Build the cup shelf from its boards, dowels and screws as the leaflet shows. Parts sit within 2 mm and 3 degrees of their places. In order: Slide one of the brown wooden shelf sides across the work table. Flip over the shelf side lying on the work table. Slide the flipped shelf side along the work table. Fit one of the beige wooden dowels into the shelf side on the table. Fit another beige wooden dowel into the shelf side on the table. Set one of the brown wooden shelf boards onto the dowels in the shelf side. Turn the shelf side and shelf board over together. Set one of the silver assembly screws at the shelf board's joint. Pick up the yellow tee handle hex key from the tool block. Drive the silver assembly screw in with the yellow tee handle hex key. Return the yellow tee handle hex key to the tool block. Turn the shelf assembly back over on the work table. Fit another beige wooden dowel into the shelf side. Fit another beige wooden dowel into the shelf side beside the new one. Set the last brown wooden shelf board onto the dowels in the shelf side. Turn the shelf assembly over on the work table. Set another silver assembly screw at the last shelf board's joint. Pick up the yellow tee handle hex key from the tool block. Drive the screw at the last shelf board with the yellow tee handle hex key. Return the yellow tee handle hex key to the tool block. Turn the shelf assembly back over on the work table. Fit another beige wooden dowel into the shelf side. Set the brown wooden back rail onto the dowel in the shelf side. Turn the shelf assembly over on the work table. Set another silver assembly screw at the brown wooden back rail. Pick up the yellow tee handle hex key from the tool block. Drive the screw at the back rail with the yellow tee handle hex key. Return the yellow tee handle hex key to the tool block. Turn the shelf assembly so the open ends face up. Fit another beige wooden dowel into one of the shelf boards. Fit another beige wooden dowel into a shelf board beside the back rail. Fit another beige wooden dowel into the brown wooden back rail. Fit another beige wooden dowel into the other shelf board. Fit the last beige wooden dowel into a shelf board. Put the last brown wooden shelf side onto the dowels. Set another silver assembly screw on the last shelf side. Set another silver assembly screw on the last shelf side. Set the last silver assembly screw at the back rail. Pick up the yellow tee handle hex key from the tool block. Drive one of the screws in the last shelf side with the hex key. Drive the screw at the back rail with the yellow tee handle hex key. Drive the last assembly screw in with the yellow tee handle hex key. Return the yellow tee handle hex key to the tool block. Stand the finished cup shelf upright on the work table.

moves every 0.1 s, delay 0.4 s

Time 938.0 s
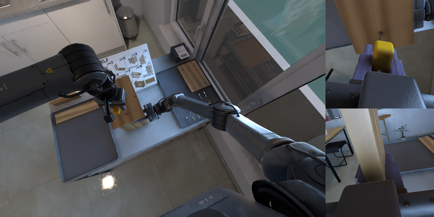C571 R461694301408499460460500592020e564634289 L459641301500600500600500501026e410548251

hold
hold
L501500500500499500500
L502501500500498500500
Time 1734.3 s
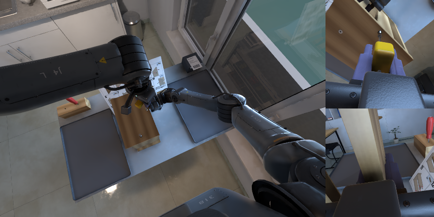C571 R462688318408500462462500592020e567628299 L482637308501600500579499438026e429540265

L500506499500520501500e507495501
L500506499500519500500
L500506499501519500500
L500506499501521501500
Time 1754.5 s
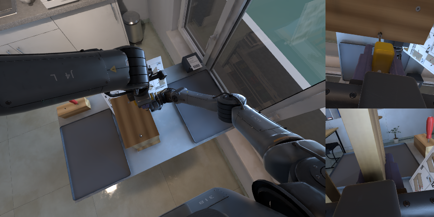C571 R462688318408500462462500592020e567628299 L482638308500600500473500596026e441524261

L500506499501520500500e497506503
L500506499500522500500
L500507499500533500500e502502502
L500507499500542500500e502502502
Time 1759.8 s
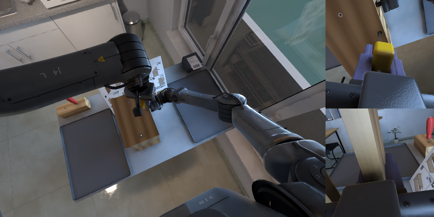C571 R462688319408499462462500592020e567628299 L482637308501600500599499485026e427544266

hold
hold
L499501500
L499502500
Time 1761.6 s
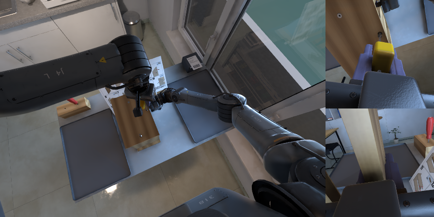C571 R462688319408499462462500592020e567628299 L482638309501600499599499483026e427545266

L500506499501526501500
L499506499501521500500
L499506499501520500500
L500506499501520501500
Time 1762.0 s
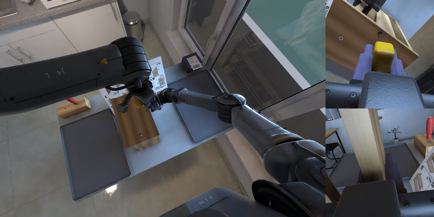C571 R462688318408499462462500592020e566628299 L482639309501600499569498428026e429540265

L500506499501520501500
L499506499501519500500
L499506500501519500500e504495499
L500506500501520501500
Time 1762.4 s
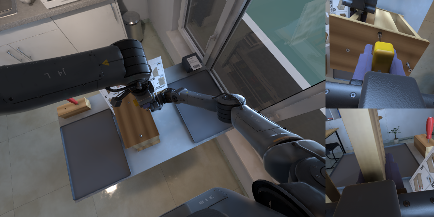C571 R462688319408499462462500592020e566628299 L482639309501600499544498410026e430538265

L500506499501520501500
L499506499501520501500
L499506500501522500500
L499506500501533500500
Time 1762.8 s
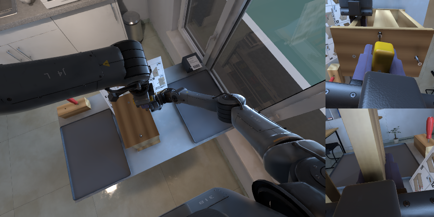C571 R462688319408500462462500592020e566628299 L482639309501600499520498402026e432536264

L499506499501546500500e510489498
L500506499502552501500
L500506499502553501500
L500506499501553500500e514488497
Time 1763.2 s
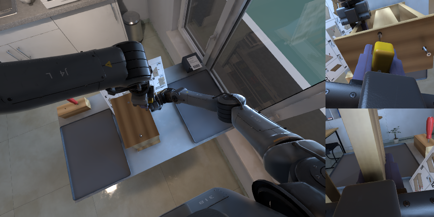C571 R462688319408500462462500592020e566628299 L483639309501600499492499400026e433534264

L499506499501553500500
L500506499502553500500e510494498
L500506499501553500500e506498500
L500506499501553500500e503502502
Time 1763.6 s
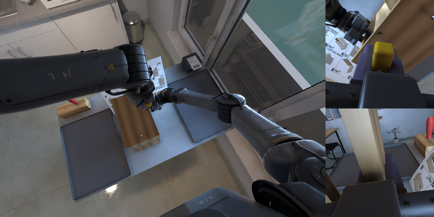C571 R462688319408500462462500592020e566628299 L483639308500600499430499429026e437529262

L500506499501553500500e499504503
L500506499501553500500e500503502
L500507499501553500500e500503502
L499507499501553500500e501502501
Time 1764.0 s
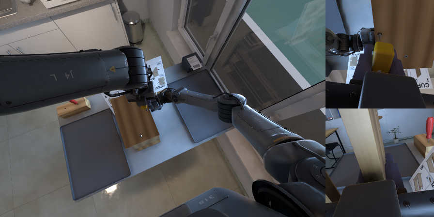C571 R462688319408500462462500592020e567628299 L482639308500600499400500497026e441524261

L499507499501553500500e501502501
L499507499501553500500e501503502
L499507499500553500500e503502502
L499507499500553501500e502503502
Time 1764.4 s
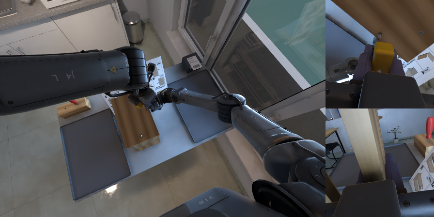C571 R462688319408500462462500592020e566628299 L482639308500600499426500567026e441525261

L500507499501553501500e503502502
L500507499501553500500e502502502
L500507499500550500500
L500506499500532501500
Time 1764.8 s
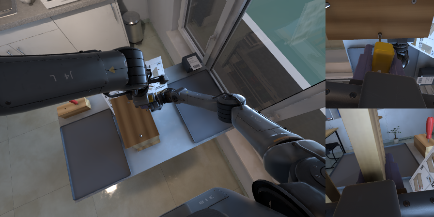C571 R462688319408500462462500592020e566628299 L482639308501600500493501600026e441525261

L500506499501513501500
hold
hold
L499503499500501500500
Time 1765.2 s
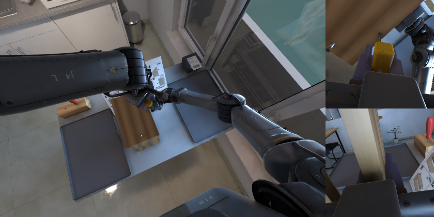C571 R462688319408500462462500592020e566628299 L482639308501600500562500579026e442524261

L499500500500499500500
L500497499
L500495499500496501500
L500496499500477501500
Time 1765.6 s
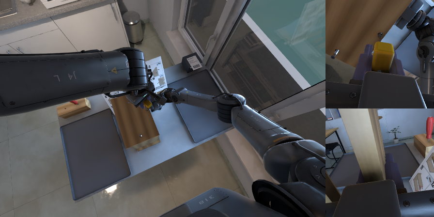C571 R462688319408500462462500592020e566628299 L482639308500600500569500573026e443523261

L500498499500457500500
L500500499500449500500
L500501500500448500500
L500500500500448500500
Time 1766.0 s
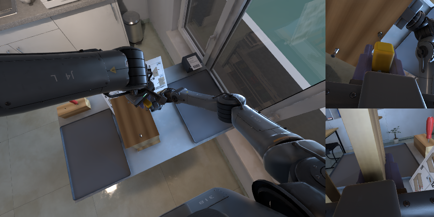C571 R462688319408500462462500592020e566628299 L482638308500600500566500575026e442523260

L500500500500447500500
L501500500500447500500
L501500500500448500500
L500500500500448500500e494512503
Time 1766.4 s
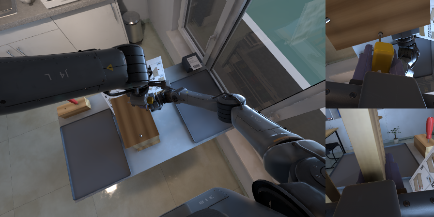C571 R461688319408500462462500592020e566628299 L482638308500600500500500600026e437528262

L500500500500447501500
L501500501500447500500
L500500501500448500500
L500500500500447500500
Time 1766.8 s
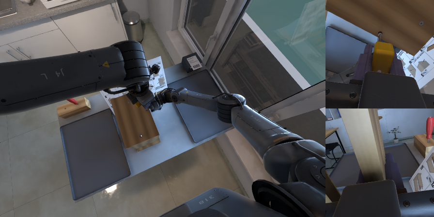C571 R461688318408500462462500592020e566628299 L482638308500600500427500568026e431535264

L500500501500447500500e498509502
L500501501499447500500e502500501
L501500500500448500500
L500500500500448501500e500500500
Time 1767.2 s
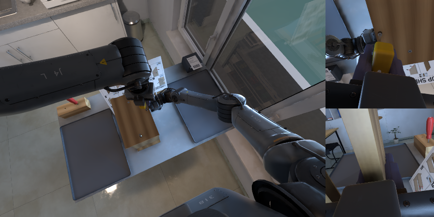C571 R462688319408499462462500592020e566628299 L482637308500600500400500494026e428541265

L500500500500447500500e501500500
L500499501500447500500e501498500
L500500500500447500500e500500500
L500500500500447500500e501498500
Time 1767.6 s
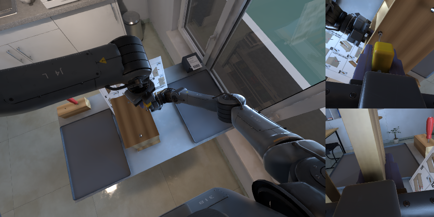C571 R462688319408499462462500592020e566628299 L483638308500600500436500423026e427544266

L499500500499448500500e499501500
L499499501500448500500e500499499
L499500500500447500500e499501500
L500500500500447500500e499500500
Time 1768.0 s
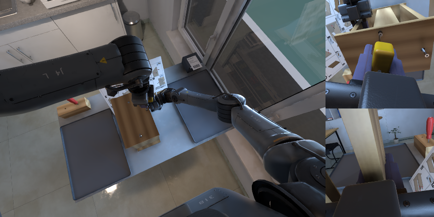C571 R462688319408499462462500592020e566628299 L482638309500600500512500401026e428543266

L500500500500451500500e499500500
L500500500500470500500
L499500500500490500500
hold
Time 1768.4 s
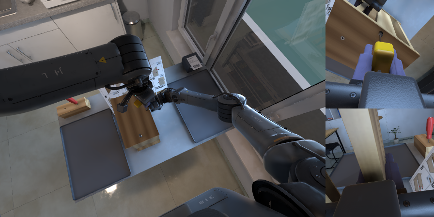C571 R462688319408499462462500592020e566628299 L482637308500600500581500441026e428543266

hold
L500500500500500500500
hold
hold
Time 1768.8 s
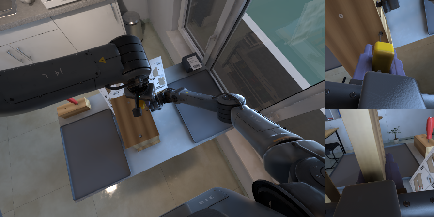C571 R462688319408499462462500592020e566628299 L482638309500600500599500484026e427544266

hold
hold
hold
hold
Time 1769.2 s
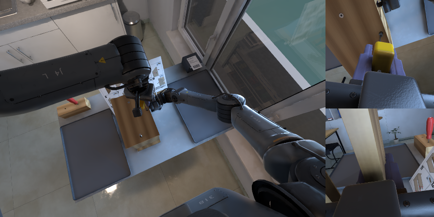C571 R461688318408499462462500592020e566628299 L482638309500600500599500484026e427544266

hold
L501499500500499500500
L502499500
L502499499500499500500
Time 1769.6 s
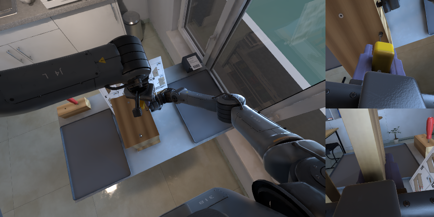C571 R462688318408499462462500592020e566628299 L482638309500600500599500484026e427544266

hold
hold
L500500500
hold
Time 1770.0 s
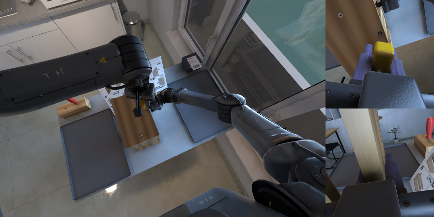C571 R462688319408499462462500592020e566628299 L482638309500600500599500485026e427544266

hold
hold
hold
hold
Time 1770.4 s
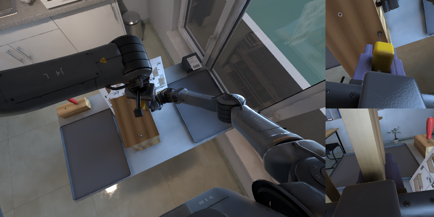C571 R462688318408499462462500592020e566628299 L483638308500600500599500486026e427544266

hold
hold
hold
hold
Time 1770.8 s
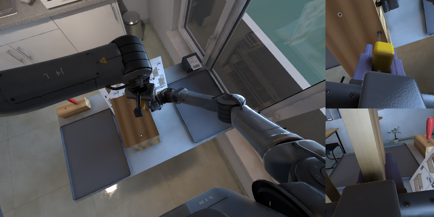C571 R462688318408499462462500592020e566628299 L483638308500600500599500486026e428544266

hold
hold
L499500500500501500500
L499500500500503500500
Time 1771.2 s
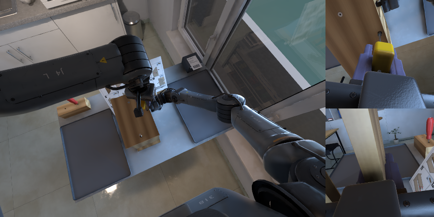C571 R462688318408499462462500592020e566628299 L483638308500600500599500486026e428544266

L499501500
L499502500
L500503500
L500503500
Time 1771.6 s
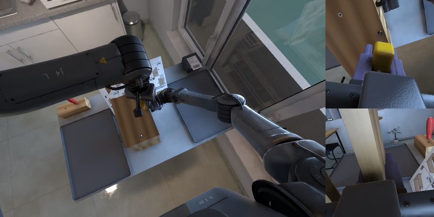C571 R462688318408499462462500592020e566628299 L482638308500600500599500484026e427544266

L500503500
L499504500
hold
hold
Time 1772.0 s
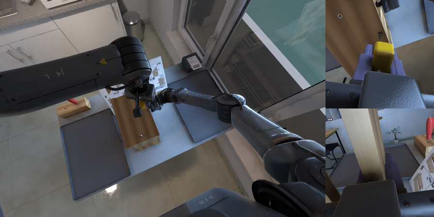C571 R462688319408499462462500592020e566628299 L482639308500600500599500483026e427545266

L499504500
L500506500500504501500
L500506500500521501500e505495500
L500506500501540500500
L500507499501550500500e506489498
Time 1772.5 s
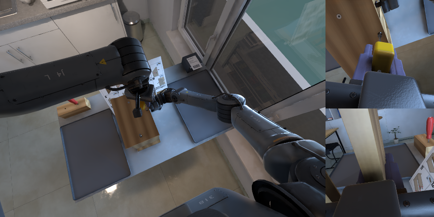C571 R462688318408499462462500592020e566628299 L482639308501600500599499483026e427545266

L500506499501550501500
L500506499501539501500
L500506499501527500500
L500506499501521500500
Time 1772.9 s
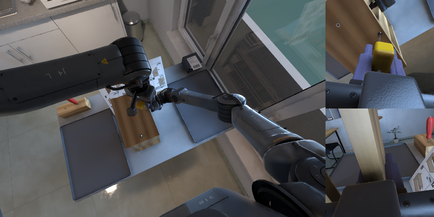C571 R462688318408500462462500592020e566628299 L482639309501600499589498455026e428543266

L500506499501520501500e505495500
L500506499501520501500
L500506499501520500500
L500506499501520500500
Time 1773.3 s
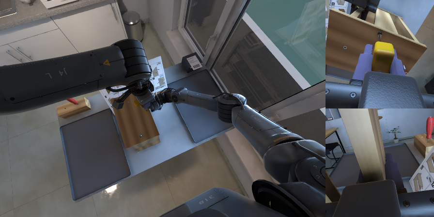C571 R462688318408500462462500592020e567628299 L482639309501600499553498415026e431538265

L500506499501520501500
L500506499501520501500
L500506499501519500500e506495500
L500506499500519500500
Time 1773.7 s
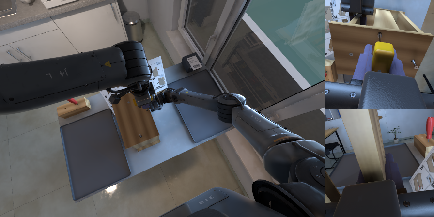C571 R462688318408500462462500592020e566628299 L483639308501600499530499405026e432536264

L500506499500522500500
L500506499501534500500
L500506499501547500500
L500506499501552501500e514488498
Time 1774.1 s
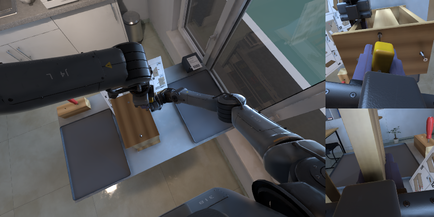C571 R462688318408500462462500592020e566628299 L483639308501600499505499400026e433534264

L500506499501553501500
L500506499501553500500
L500506499501553500500
L500506499501553500500e508496499
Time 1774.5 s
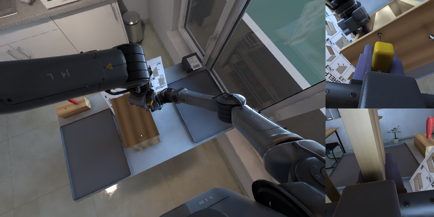C571 R462688318408500462462500592020e566628299 L483640308501600499460499408026e435531263

L500506499501554500500e502502501
L500506499501554500500e501502501
L500506499501553500500e502501501
L500506499501553500500e501502502
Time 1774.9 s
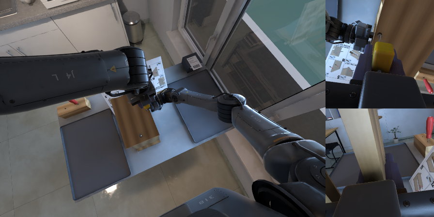C571 R462688319408500462462500592020e566628299 L483640308500600499408500461026e441526262

L500506499501553500500e502501501
L500506500501553500500e501502502
L500506500501554500500e502502502
L500506500500554500500e502502502
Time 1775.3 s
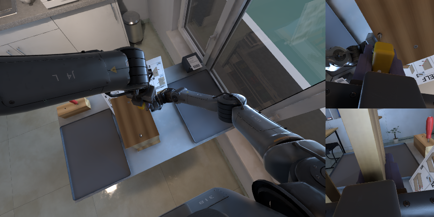C571 R462688319407500462462500593020e567628299 L482639308500600499406500535026e441525261

L500506499501553500500e499505502
L500506499501553500500e500503501
L500506499500553500500e502502502
L500506499500553500500
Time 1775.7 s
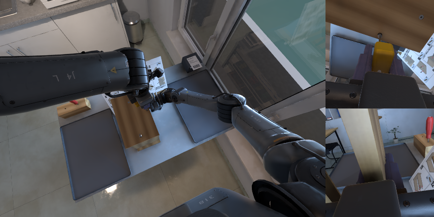C571 R462688319407500462462500593020e566628299 L482640308500600499457500590026e441525261

L500506499501550500500
L500506499501533500500
L500506499500514501500
hold
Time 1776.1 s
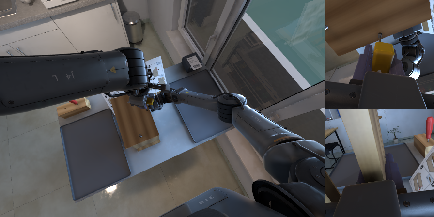C571 R462688319407500462462500593020e567628299 L482640308500600500531500595026e441525261

hold
L500503499501501500500
L500500499501499500500
L500497499500499501500
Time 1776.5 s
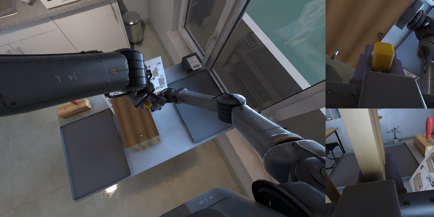C571 R462688319407500462462500593020e566628299 L482640308501600500569500572026e443523261

L500494499500496501500
L500495499499477500500
L500498500499457500500
L500500501500449500500
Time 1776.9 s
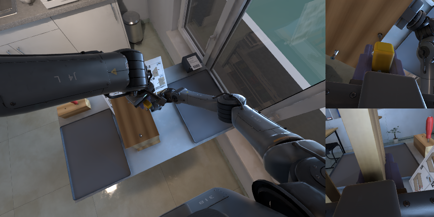C571 R462688319407500462462500593020e567628299 L482640308501600500569499573026e443523260

L500500500501448500500
L500500500500448500500
L501500500500448500500
L501500500500447500500
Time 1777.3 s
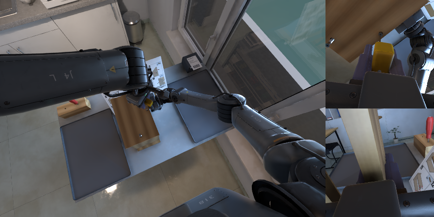C571 R461688319408500462462500592020e566628299 L482638308500600500539500592026e441524261

L501500500500447500500e493512503
L500500500500448501500
L500500500500448501500
L501500500500447500500
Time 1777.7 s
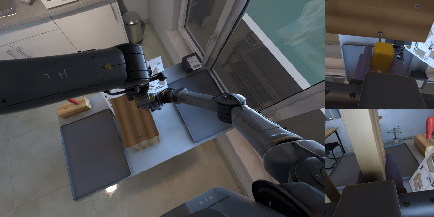C571 R461688319408500462462500592020e566628299 L482638308500600500461500592026e434531263

L500500500500447500500
L500500501500447500500
L501500501500448500500e496512503
L501500500500448500500e499504501
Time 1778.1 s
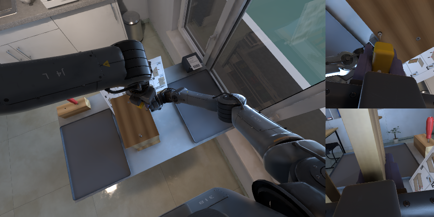C571 R461688319408500462462500592020e567628299 L482638308500600500406500535026e431537264

L500500500500447500500e500500500
L500500500500447500500e501499500
L500500500500447500500e500500500
L500500500500447500500e499503501
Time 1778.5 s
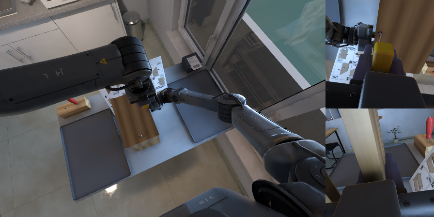C571 R462688319408499462462500592020e566628299 L483638308500600500411500455026e428543266

L500500500499448500500e500501500
L500500501499448500500e501500500
L500500501500447500500e501499500
L499500500500447500500e499500500
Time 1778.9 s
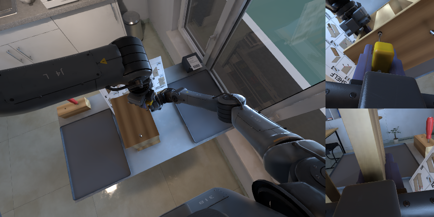C571 R461688319408500462462500592020e566628299 L483638308500600500471500404026e428543266

L499501499500447500500e499499499
L499500500500447500500
L500500500500451500500e496509501
L500500500500470500500
